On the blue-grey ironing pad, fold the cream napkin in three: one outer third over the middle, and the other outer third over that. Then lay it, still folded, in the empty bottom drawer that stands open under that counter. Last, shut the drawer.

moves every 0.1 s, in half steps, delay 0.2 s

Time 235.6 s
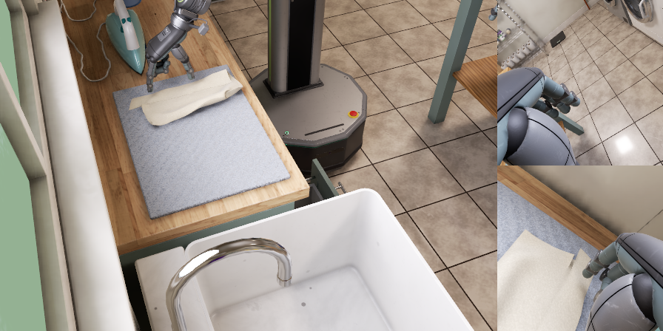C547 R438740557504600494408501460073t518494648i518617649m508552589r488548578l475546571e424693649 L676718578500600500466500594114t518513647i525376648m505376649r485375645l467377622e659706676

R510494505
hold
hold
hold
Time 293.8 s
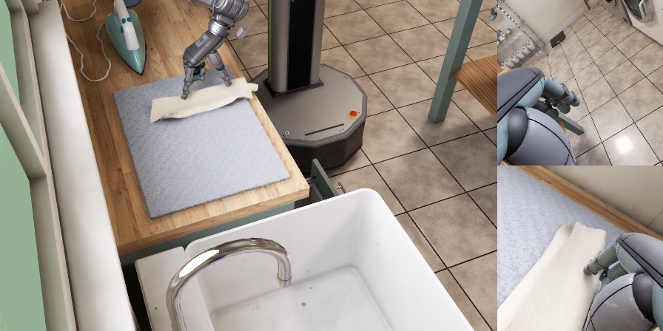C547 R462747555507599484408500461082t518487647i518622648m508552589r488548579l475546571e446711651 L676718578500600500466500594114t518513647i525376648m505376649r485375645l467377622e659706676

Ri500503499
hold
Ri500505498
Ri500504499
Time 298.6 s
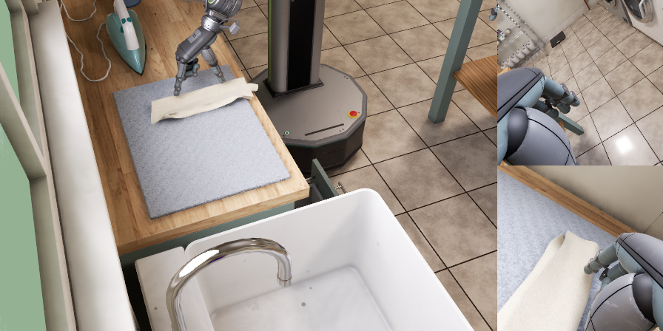C547 R456742553506598484408499460083t518487647i518624648m508552589r488548579l475546571e441707650 L676718578500600500466500594114t518513647i525376648m505376649r485375645l467377622e659706676

R449522484
R471530490
R487532493
hold
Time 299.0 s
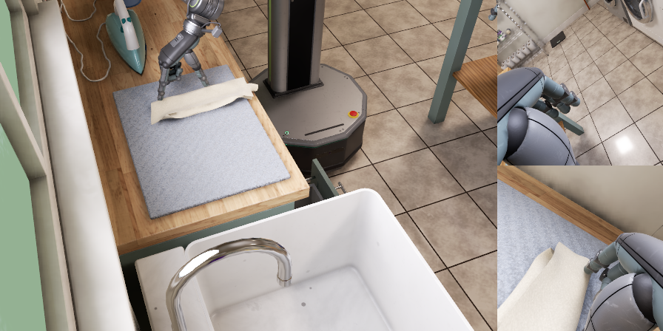C547 R445744550507599484409500458083t518487647i518624648m508552589r488548579l475546571e432701649 L676718578500600500466500594114t518513647i525376648m505376649r485375645l467377622e659706676

hold
R502486500
R506470496
R514458477498502500500
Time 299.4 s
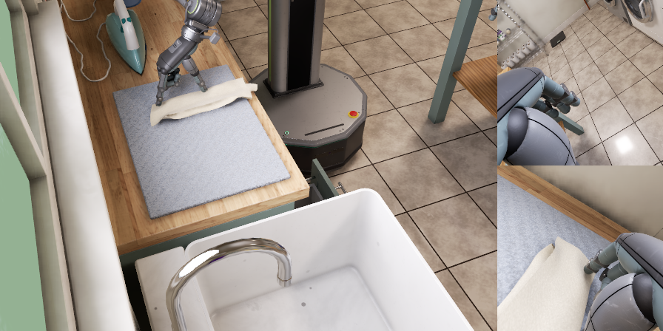C547 R444747549507598484409500458083t518487647i518624648m508552589r488548579l475546571e432701650 L676718578500600500466500594114t518513647i525376648m505376649r485375645l467377622e659706676

R525460458500504500500
R534472441500506500500
R537490435500506500500
R532510443
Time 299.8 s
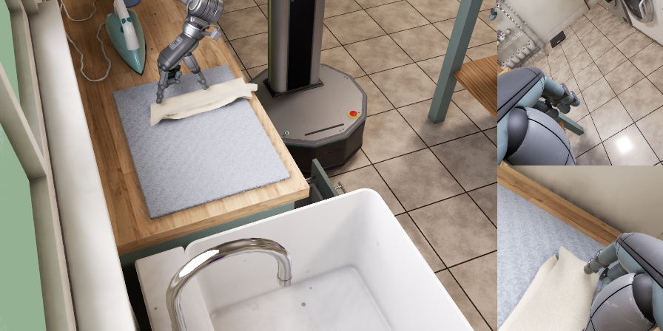C547 R446742545507598484409500459083t518487647i518624648m508552589r488548579l475546571e433700646 L676718578500600500466500594114t518513647i525376648m505376649r485375645l467377622e659706676

R523526456
R514530471
R510528479
R507518487
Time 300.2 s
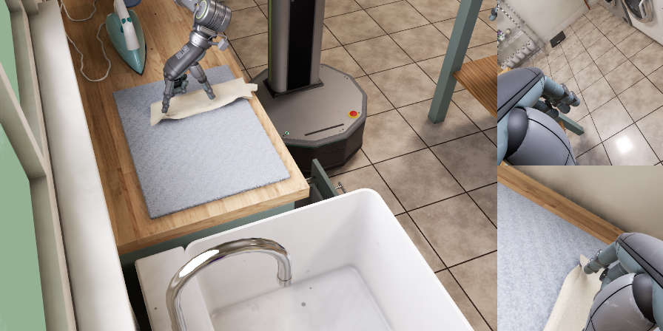C547 R451744536507598484408500461083t518487647i518624648m508552589r488548579l475546571e442701637 L676718578500600500466500594114t518513647i525376648m505376649r485375645l467377622e659706676

hold
hold
hold
hold
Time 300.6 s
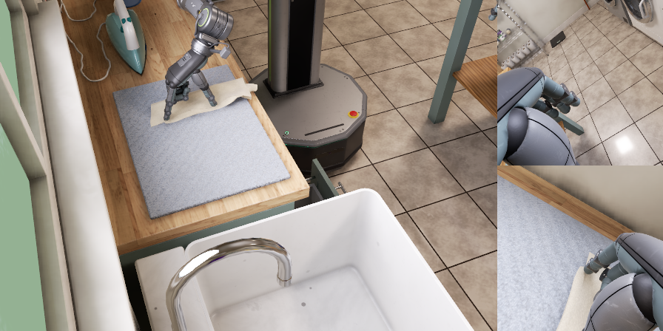C547 R451747534507598484408500461083t518487647i518624648m508552589r488548579l475546571e446703635 L676718578500600500466500594114t518513647i525376648m505376649r485375645l467377622e659706677

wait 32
R500476504
R502456504500498502500
R505442508500492502500
R509442511502484504500
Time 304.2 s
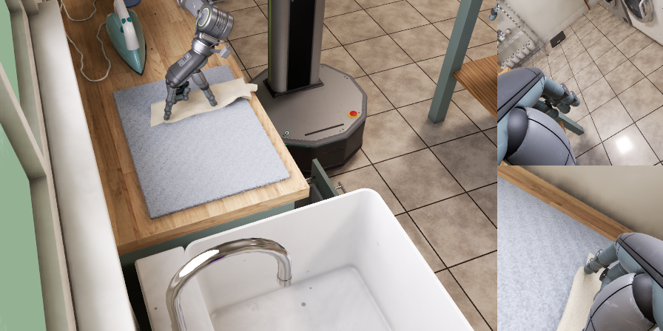C547 R451746534507598484408500461083t518487647i518624648m508552589r488548579l475546571e446703635 L676718578500600500466500594114t518513647i525376648m505376649r485375645l467377622e659706677

R511452515504472506500
R511466515505464508500
R513474517505456510500
R513478517505454510500
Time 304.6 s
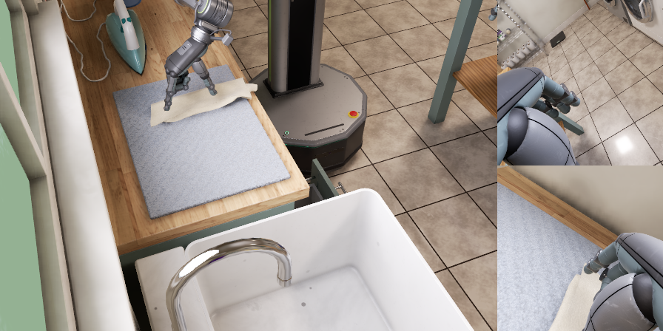C547 R453738535506599485412498453083t518487647i518624648m508552589r488548579l475546571e442700635 L676718578500600500466500594114t518513647i525376648m505376649r485375645l467377622e659706677

R515478517505452512500
R515482519505452510500
R515482519505452510500
R515482519505452510500
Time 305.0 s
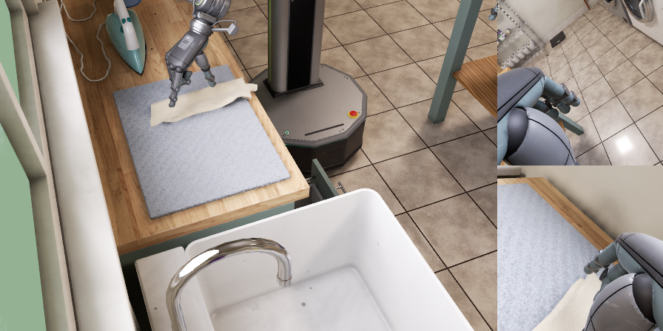C547 R455735537503599489426495432083t518487647i518624648m508552589r488548579l475546571e437699639 L676718578500600500466500594114t518513647i525376648m505376649r485375645l467377622e659706676

R513484519507452510500
R513486517505452510500
R511488517507452510500
R511490519505452510500
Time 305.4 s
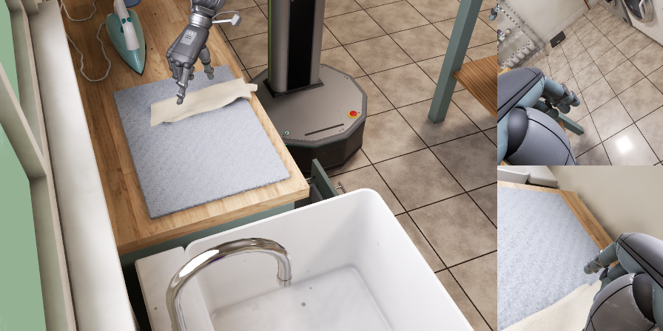C547 R457733540500600493447494416083t518487647i518624648m508552589r488548579l475546571e432697642 L676718578500600500466500594114t518513647i525376648m505376649r485375645l467377622e659706676

R511490517505452510500
R511494517505454510500
R511494517505454510500
R509494515505452510500
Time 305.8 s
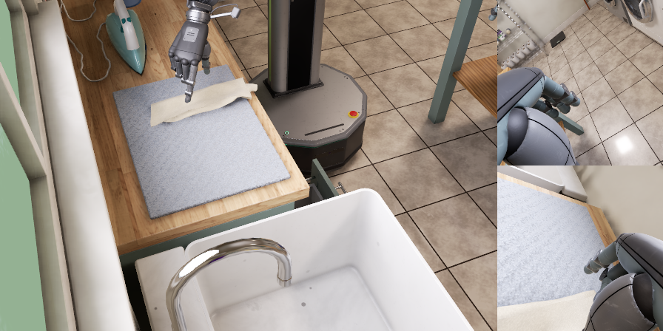C547 R458732542496600495471494405083t518487647i518624648m508552589r488548579l475546571e427694645 L676718578500600500466500594114t518513647i525376648m505376649r485375645l467377622e659706676

R509496515505452510500
R507498516505452510500
R507498516505452510500
R509496515505456510500
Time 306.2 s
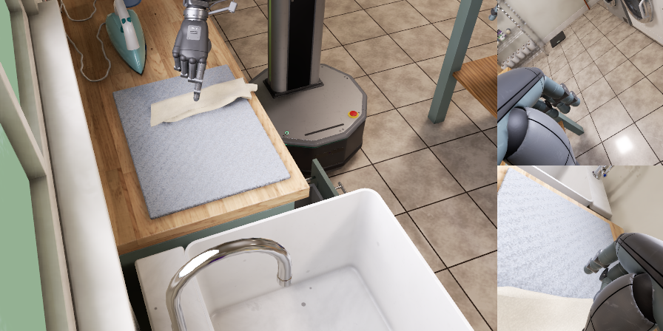C547 R459732544491600497497496400083t518487647i518624648m508552589r488548579l475546571e423691647 L676718578500600500466500594114t518513647i525376648m505376649r485375645l467377622e659706676

R507496512505468508500
hold
hold
hold
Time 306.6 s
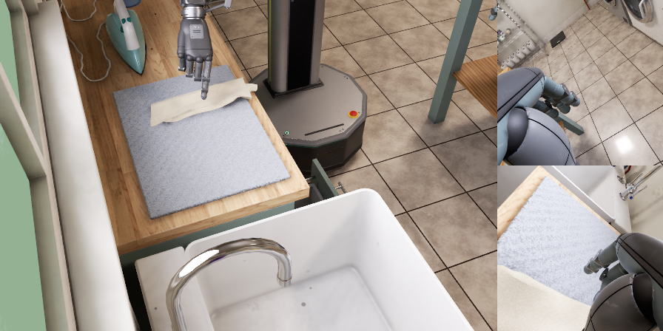C547 R460732546486599497519499402083t518487647i518624648m508552589r488548579l475546571e420688648 L676718578500600500466500594114t518513647i525376648m505376649r485375645l467377622e659706676

hold
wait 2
Ri501500500m499500507r500500502
Ri504500500m498506529r499500521l501498510
Ri506500500m497536552r497517551l500504537
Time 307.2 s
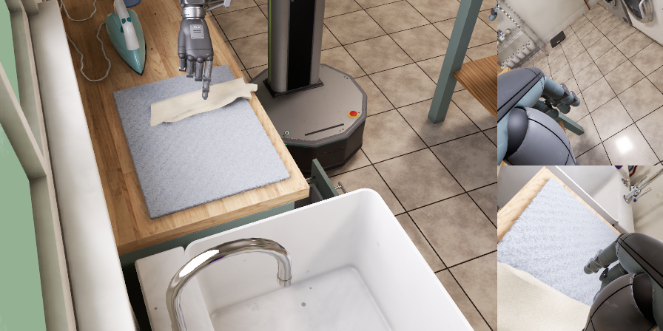C547 R460732546486599497520500402083t518487647i518624648m508552589r488548579l475546571e419688647 L676718578500600500466500594114t518513647i525376648m505376649r485375645l467377622e659706676

Rm499565551r494555562l495536556
Ri501498501m501558531r498569544l491572543
Rm499535508r500555516l489568517
Rm499517500r502525500l496539496
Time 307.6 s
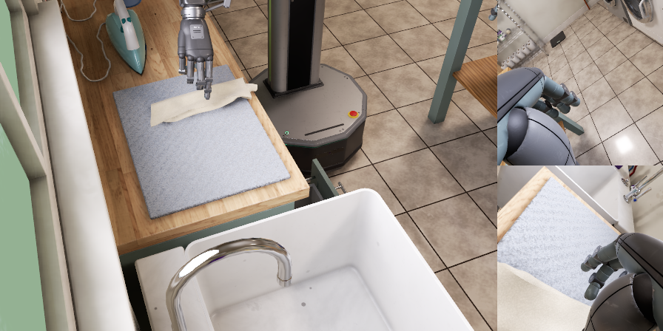C547 R460732546486599497520500402106t518487647i524624648m506597647r484578640l472562621e419688647 L676718578500600500466500594114t518513647i525376648m505376649r485375645l467377622e659706676

Rr500514498l500513494
Rl501508496
hold
Rm500501500r500502500
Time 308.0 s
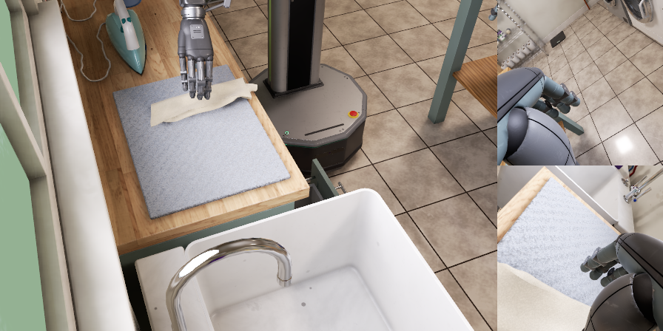C547 R460732546486599497520500402114t518487647i524624648m505623649r485622645l467616626e419688647 L676718578500600500466500594114t518513647i525376648m505376649r485375645l467377622e659706676

hold
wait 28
R500522504500494498500
R500546504500490496500
R500562504500488494500
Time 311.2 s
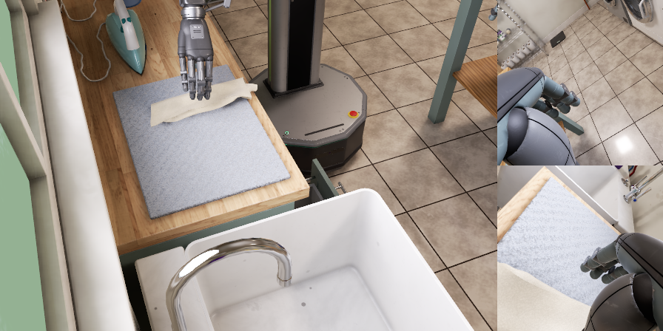C547 R460732546486599497520500402114t518487647i524624648m505625649r485625645l466622623e419688647 L676718578500600500466500594114t518513647i525376648m505376649r485375645l467377622e659706676

R500564504498488494500
R500554504498490496500
R502544504498492496500
R500528504
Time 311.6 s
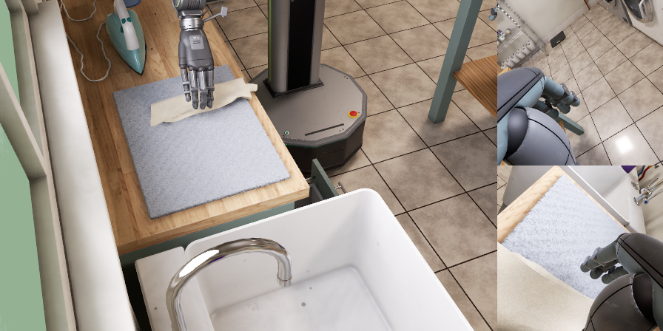C547 R460741546489599496527499404114t518487647i525624648m505625649r485625645l466622623e421691650 L676718578500600500466500594114t518513647i525376648m505376649r485375645l467377622e659706676

hold
hold
hold
R502498502
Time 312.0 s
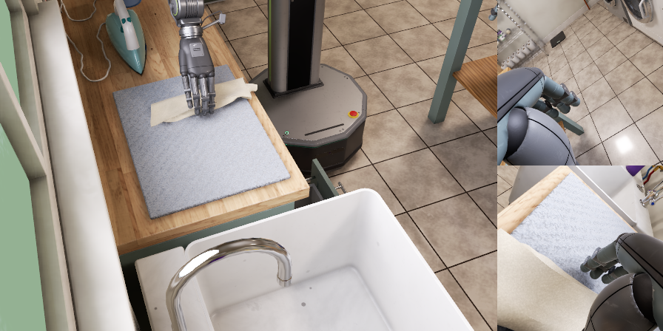C547 R460746547490599495529498404114t518487647i525624648m505625649r485625645l466622623e423694652 L676718578500600500466500594114t518513647i525376648m505376649r485375645l467377622e659706676

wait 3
Rt500506501i500495501m500498500r500498500l500498501
Rt500509501i500492501m500495500r500495500l501496502
Rt500508501l501496502
Rt500506500i501495500m500496500r500495500l500496502
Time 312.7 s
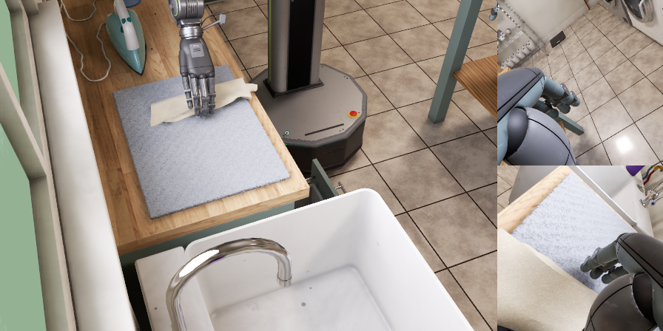C547 R460746547491599495529498404114t518488647i524623649m505624649r485625645l466622623e423694652 L676718578500600500466500594114t518513647i525376648m505376649r485375645l467377622e659706676

Rt500505500i501496500m500496500r500495500l500495502
Rt500505500i500495500m500495500r500495500l500495502
Rt500505500i500495500m500495500r500495500l500495502
Rt500505500i500495500m500495500r500495500l499496501
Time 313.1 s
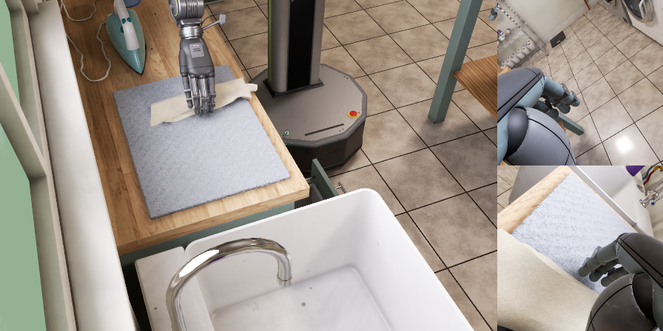C547 R460746547491599495529498404100t518498648i525614649m505619649r485618645l467614627e423694652 L676718578500600500466500594114t518513647i525376648m505376649r485375645l467377622e659706676

Rt500505500i500495500m500495500r500495500l499495501
Rt500505500i500495500m500495500r500495500l499496500
Rt500505500i500495500m500495500r500495500l499500499
Rt500505500i500495500m500495500r500495500l499503498
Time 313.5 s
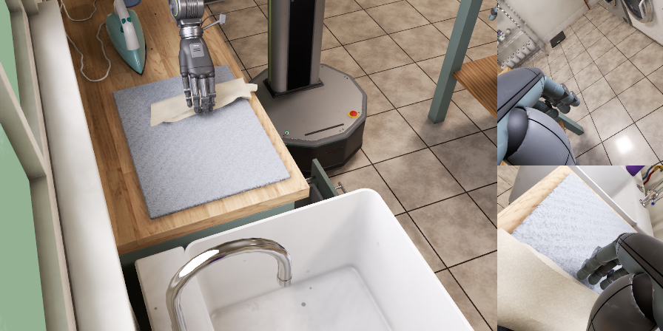C547 R460746547491599495529498404088t518504648i525608649m505612649r485612645l468603631e423694652 L676718578500600500466500594114t518513647i525376648m505376649r485375645l467377622e659706676

Rt500504500i500495500m500495500r500495500l499504498
Rt500504500i500495500m500495500r500495500l499504498
Rt500504500i500495500m500495500r500495500l499508498
Rt500504500i500495500m500495500r500495500
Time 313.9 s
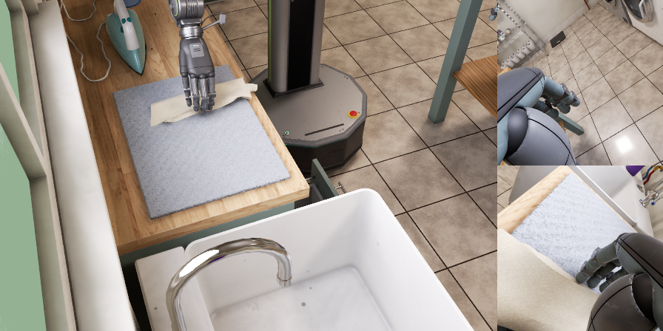C547 R460746547491599495529498404076t518510648i525601649m505606649r485606645l468599632e423694652 L676718578500600500466500594114t518513647i525376648m505376649r485375645l467377622e659706676

Rt500504500i500495500m500495500r500495500
Rt500504500i500495500m500495500r500495500l500503499
Rt500504500i500495500m500495500r500495500
Rt500504500i500495500m500495500r500495500
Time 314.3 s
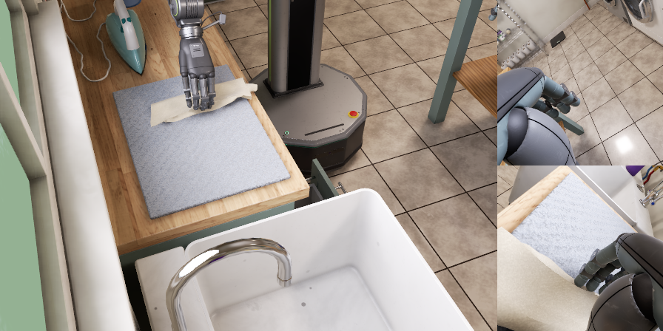C547 R460746547491599495529498404066t518514648i525595649m505600649r485600645l467606630e423694652 L676718578500600500466500594114t518513647i525376648m505376649r485375645l467377622e659706676

Rt500504500i500495500m500495500r500495500
Ri500495500m500495500r500495500
Rt500503500i500495500m500495500r500495500
Rt500504500i500495500m500495500r500495500
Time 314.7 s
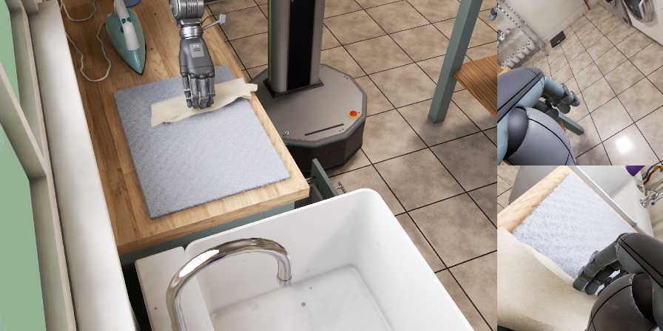C547 R460746547491599495529498404055t518518648i525589649m505594649r485594645l467607630e423694652 L676718578500600500466500594114t518513647i525376648m505376649r485375645l467377622e659706676

Ri500495500m500495500r500495500
Rt500504500i500495500m500495500r500495500
Rt500504500i500495500m500495500r500495500
Rt500504500i500495500m500494500r500495500
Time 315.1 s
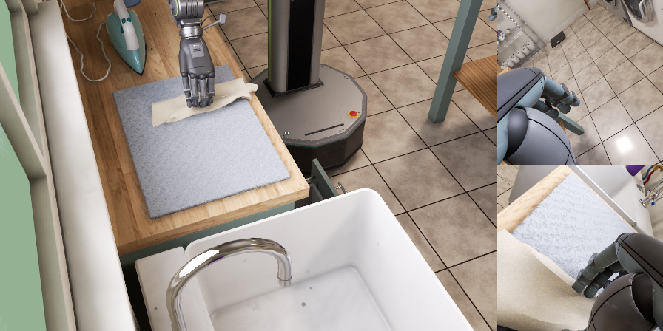C547 R460746547491599495529498404046t518522648i525583649m505588649r485587645l467607630e423694652 L676718578500600500466500594114t518513647i525376648m505376649r485375645l467377622e659706676

Rt500504500i500494500m500494500r500495500
Rt500504500i500494500m500494500r500495500
Rt500505500i500494500m500494500r500495500
Rt500505500i500494500m500494500r500495500
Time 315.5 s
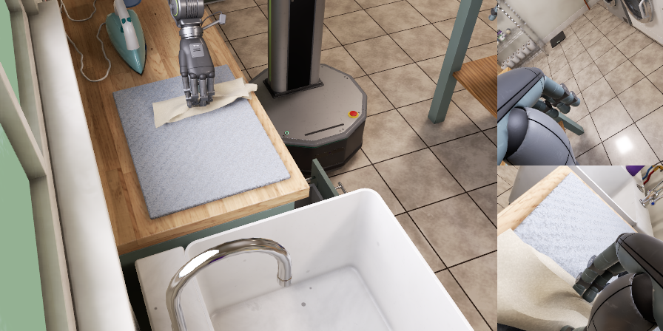C547 R460746547491599495529498404036t518525648i525577649m505581649r485581645l467607630e423694652 L676718578500600500466500594114t518513647i525376648m505376649r485375645l467377622e659706676

Rt500505500i500494500m500494500r500495500
Rt500505500i500494500m500494500r500495500
Rt500505500i500494500m500494500r500495500
Rt500506500i500493500m500494500r500495500
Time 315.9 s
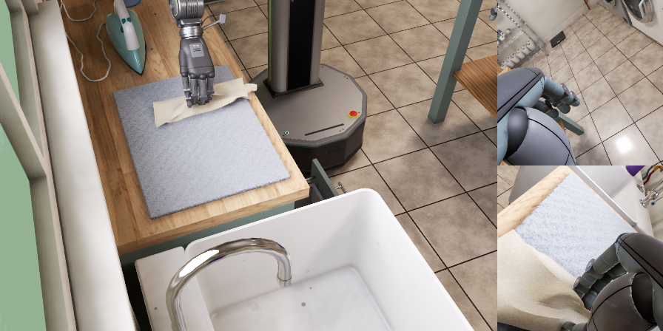C547 R460746547491599495529498404024t518530648i525570650m505574649r485575645l467607630e423694652 L676718578500600500466500594114t518513647i525376648m505376649r485375645l467377622e659706676

Rt500506499i500492499m500494499r500495500
Rt500506499i500491498m500494499r500495500
Rt500506500m500495500r500495500
Rt500504500m500496500r500495500
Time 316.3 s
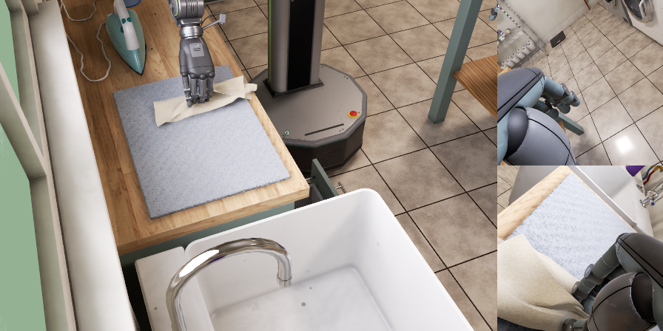C547 R460746547491599495529498404012t518535648i525563650m505566649r485569645l467606630e423694652 L676718578500600500466500594114t518513647i525376648m505376649r485375645l467377622e659706676

Rt500505500m500495500r500495500
Rt501507499m500495499r500495500
Rr500495500
Rt501512496i499495498m500497498r500496500
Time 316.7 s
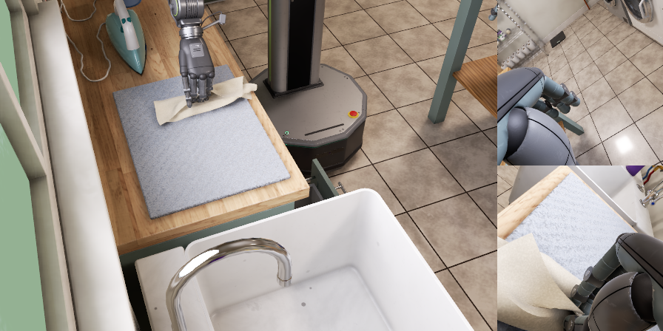C547 R460746547491599495529498404004t517538649i525559649m505561650r486563645l467606630e423694652 L676718578500600500466500594114t518513647i525376648m505376649r485375645l467377622e659706676

Rt503526491i498486495m500493497l501500500
Rt505538483i497479491m501490494l500499500
Rt505540481i498478490m501489494
Rt505540481m501489494
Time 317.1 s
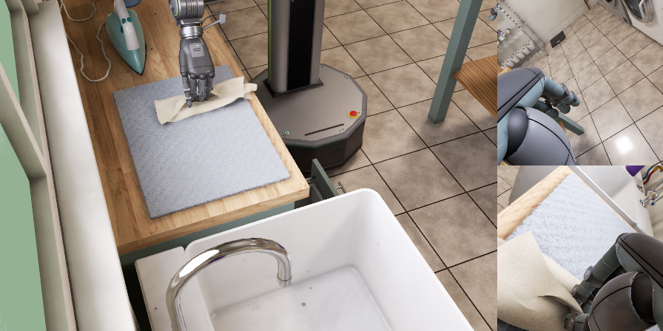C547 R460746546491599495529498404001t517541648i525560649m505560649r486558645l467606630e423694652 L676718578500600500466500594114t518513647i525376648m505376649r485375645l467377622e659706676

Rt505541481i497479490m501488494l500498500
hold
Ri498478489
Rl500498500
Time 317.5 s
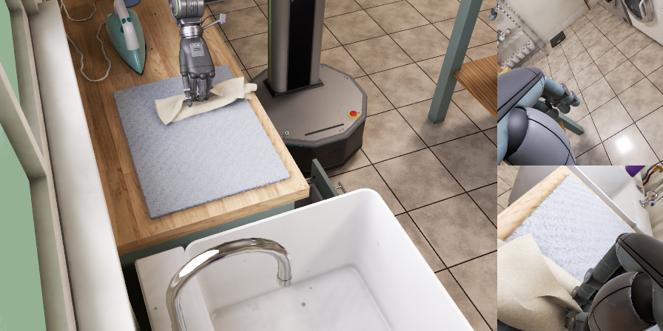C547 R461746546491599495529498404000t517541648i524559649m505560650r486558645l467605630e423694652 L676718578500600500466500594114t518513647i525376648m505376649r485375645l467377622e659706676

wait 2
Ri497477489l500499500
Rl500499500
Rl500499500
Rl500499500
Rl500499500
R500498504t504537483i497479490m498488494
R498488506502500498500t503532487i498482492m498490495
R499478510504500498500t503529488i498484493m498491495
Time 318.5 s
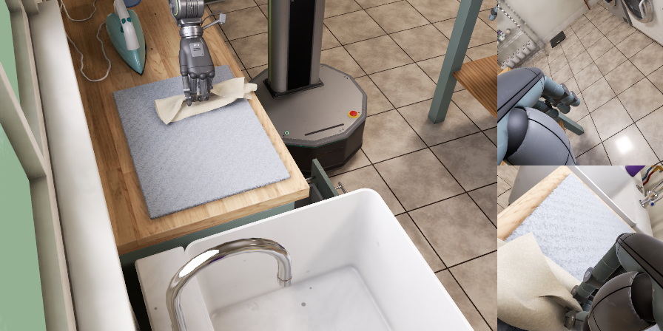C547 R460746546491599495529498404000t518542648i525559649m508560650r486558645l467599630e423694652 L676718578500600500466500594114t518513647i525376648m505376649r485375645l467377622e659706676

R497466514504500496500t503526490i499485494m499491496
R495458516504500494500t503524491
R494456521503500492500i496486494
R494456525505500490500t502523492
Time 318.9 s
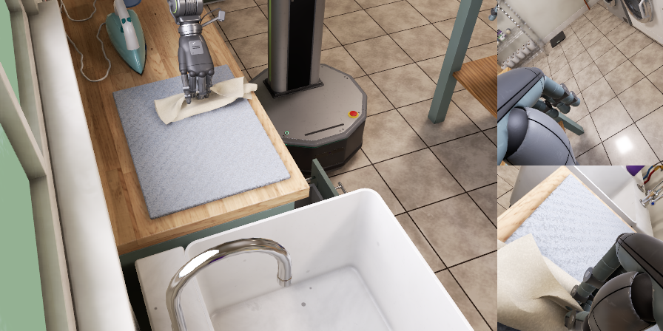C547 R460744547492600497529499404000t518542648i527559649m505560650r486558645l467599630e421692652 L676718578500600500466500594114t518513647i525376648m505376649r485375645l467377622e659706676

R492458529505500488500t502523492i497488495
R494460527503500490500m500492496
R496472520503500492500
Rt502523492
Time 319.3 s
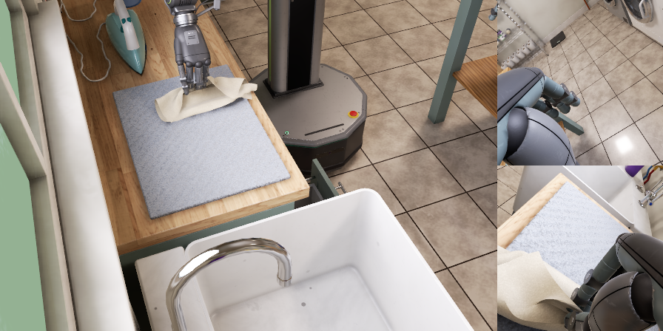C547 R459737551497600499529500404000t517541649i524558649m505560650r486558645l467599630e415685653 L676718578500600500466500594114t518513647i525376648m505376649r485375645l467377622e659706676

R500492506
hold
hold
hold
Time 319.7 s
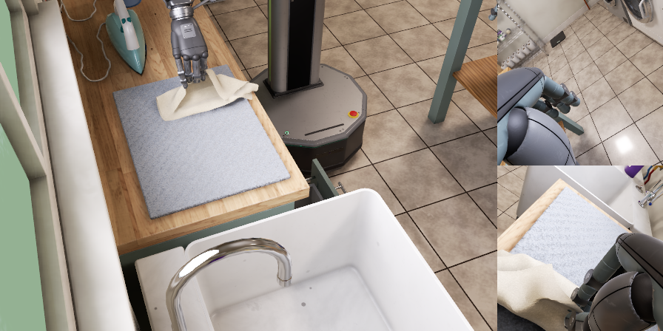C547 R459734553500600500529500404000t517541649i524558649m504560650r486558645l467599630e411680654 L676718578500600500466500594114t518513647i525376648m505376649r485375645l467377622e659706677

hold
Rt502522492
R502498502
R507504489508500505500
R516512477517500511500i499489496
R525520464527500516500
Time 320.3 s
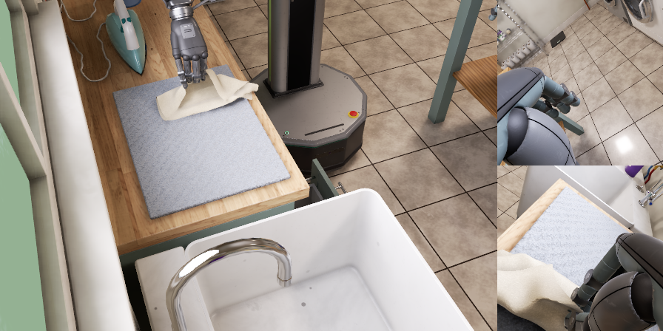C547 R459734553500600500529500404000t517541648i524557649m504559650r486558645l467599630e411680654 L676718578500600500466500594114t518513647i525376648m505376649r485375645l467377622e659706676

R529526458531498518500
R531532458536498519500
R531536460540498519500
R528534466538498519500
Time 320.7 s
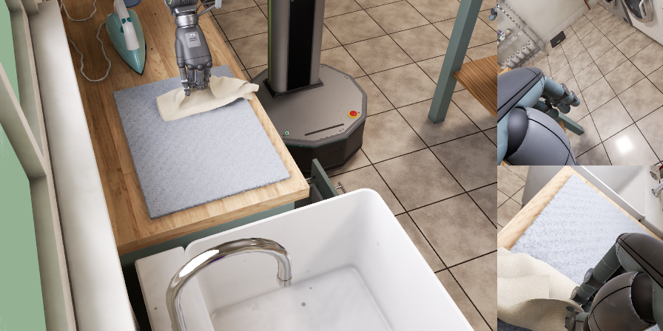C547 R461737549494599512529513405000t517541648i525558649m504559650r486558645l467599630e420687644 L676718578500600500466500594114t518513647i525376648m505376649r485375645l467377622e659706676

R526530472533498518500
R519520483523498512500
hold
hold
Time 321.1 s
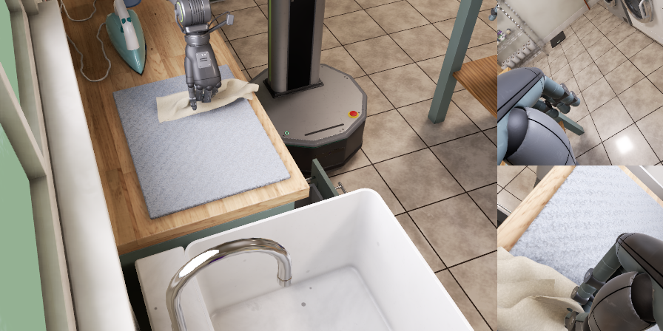C547 R465743543485594531527535410000t517541648i525558649m504559650r486558645l467599630e437692629 L676718578500600500466500594114t518513647i525376648m505376649r485375645l467377622e659706677

hold
hold
R502498502
hold
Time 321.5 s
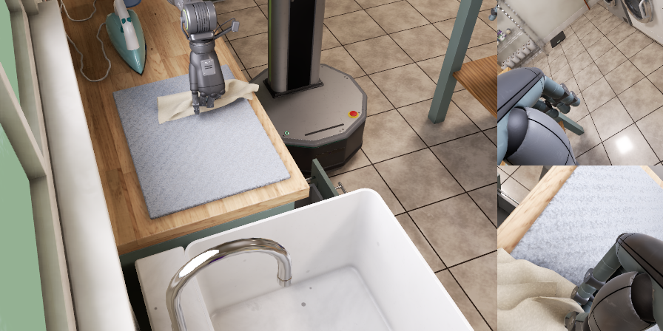C547 R466744542482591537527540413000t517541648i525558649m504559650r486558645l467599630e442693625 L676718578500600500466500594114t518513647i525376648m505376649r485375645l467377622e659706677

hold
R502494500500500500500t502520494i499490496m501495497r499501500l500499500
R504490496t501509497i500501500m501504499r499509500l500493500
R503488492t501496499i501515501m501511498r500515501l500487500
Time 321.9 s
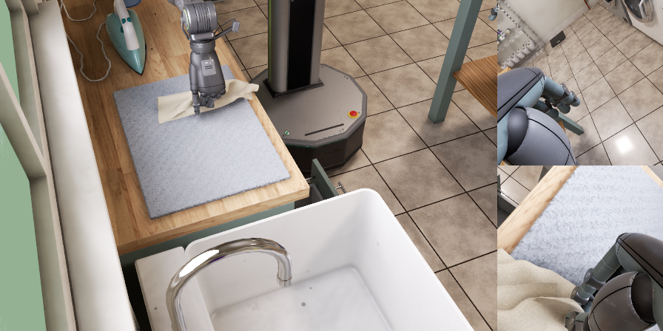C547 R466745542482591536527540412000t517541648i525558649m504559650r486558645l467599630e442693625 L676718578500600500466500594114t518513647i525376648m505376649r485375645l467377622e659706677

R505486490t500490500i501519500m500518500r500517500l500486500
R507482485t500486501i500519500m500518500r501510499
R509480485t500492501i500511500m500511501r500509499
R507482489i500503500
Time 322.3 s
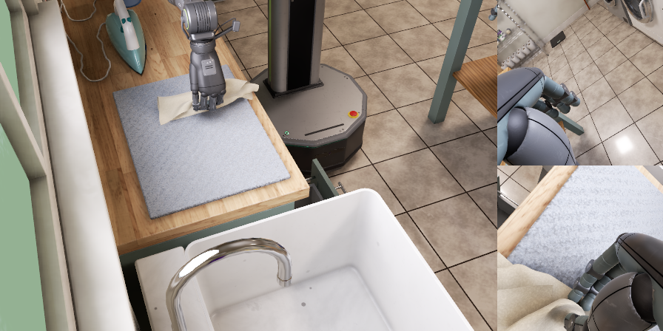C547 R466743541482591537527540413018t518537648i525573650m505573649r485573645l467585630e443692624 L676718578500600500466500594114t518513647i525376648m505376649r485375645l467377622e659706677

hold
hold
R500496502
hold
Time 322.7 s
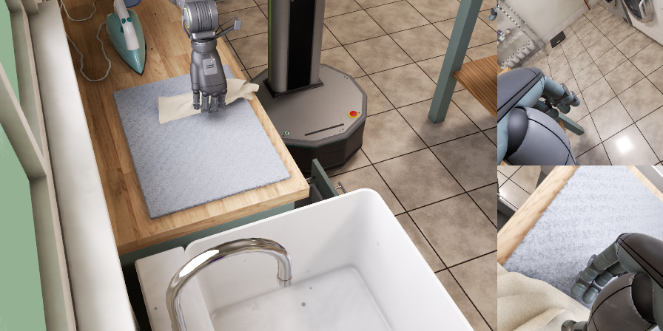C547 R467741539482591537527540413031t518532648i525580650m505580649r485580645l467583630e444691621 L676718578500600500466500594114t518513647i525376648m505376649r485375645l467377622e659706677

hold
R508474493492508505500
R515454487483516509500
R525440486475522516500
R529442492469528518500
R532454500467530519500
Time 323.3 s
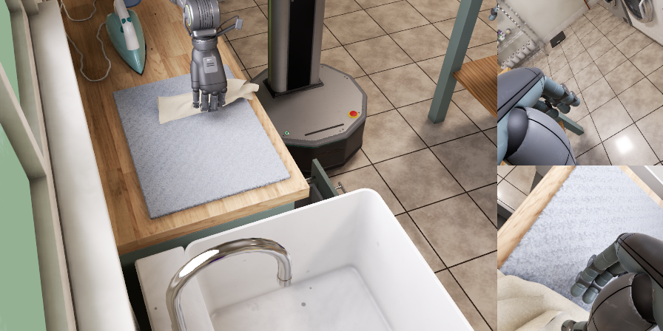C547 R468739537481592534523538411030t518532648i525580650m505580649r485580645l467583630e444691621 L676718578500600500466500594114t518513647i525376648m505376649r485375645l467377622e659706677

R528466504465532521500
R527476508465532521500
R527480510465532521500
R527484512465532521500
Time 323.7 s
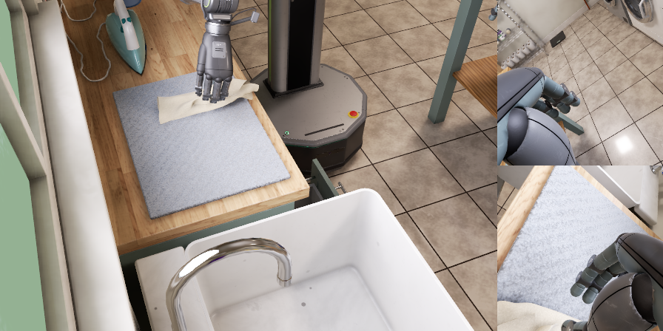C547 R472731535476595522506524403030t518532648i525580650m505580649r485580645l467583630e447695623 L676718578500600500466500594114t518513647i525376648m505376649r485375645l467377622e659706677

R529484514465532521500
R531486516465532521500
R531488516465532521500
R531490516466532523500
